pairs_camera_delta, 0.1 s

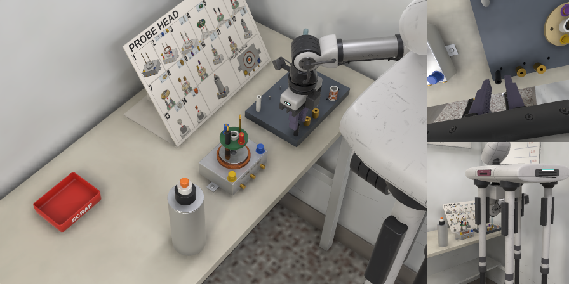R 211 -54 1604, 1 65 76, 64 -59 49, 25. Base. Camera 1258, -1 -65 -76

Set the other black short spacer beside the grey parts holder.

position x=-10 y=-27 z=-39 rotation rx=-0.1 ry=+0.0 rz=+0.0
